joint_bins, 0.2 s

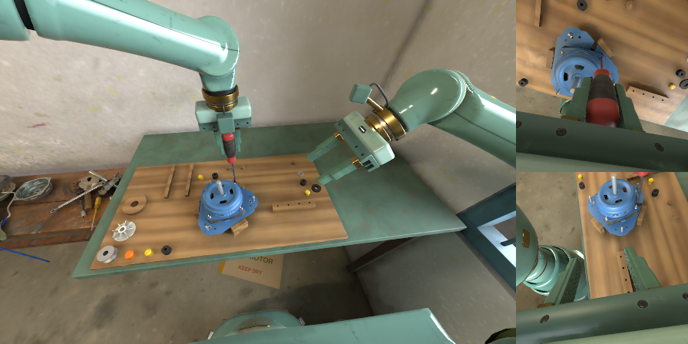R joints 73 67 -55 124 -87 81 -62, 401 -167 247, -1 71 -71, 100 1 -1, 58. L joints 134 5 -127 85 153 -78 88, 507 26 230, 1 0 -100, 11 -99 0, 29. Torso joints 291. Base. Camera 162 -9 524, 65 -7 -75, -11 -99 0

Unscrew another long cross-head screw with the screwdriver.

128 128 128 128 128 128 128 135 139 119 111 129 145 142 197 0 128 128 128 128
